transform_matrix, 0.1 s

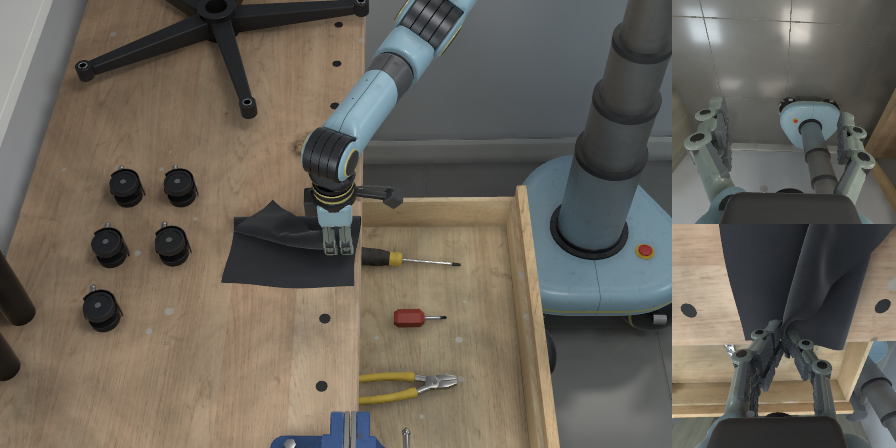R 523 -592 197, -1 1 -100, -100 -2 1, 3. L 615 241 289, 0 0 -100, 0 -100 0, 104. Camera 1361 -504 1362, -60 -7 -80, -3 100 -6
right matrix: 0.021 -1.000 -0.012 0.523 -1.000 -0.021 0.008 -0.592 -0.009 0.012 -1.000 0.197; gripper: 0.003
left matrix: 1.000 0.000 0.000 0.615 0.000 -1.000 0.001 0.241 0.000 -0.001 -1.000 0.289; gripper: 0.104

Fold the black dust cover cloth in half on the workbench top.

right matrix: 0.020 -1.000 -0.005 0.530 -1.000 -0.020 -0.001 -0.593 0.001 0.005 -1.000 0.196; gripper: 0.004
left matrix: 1.000 0.000 0.000 0.615 0.000 -1.000 0.000 0.241 0.000 0.000 -1.000 0.289
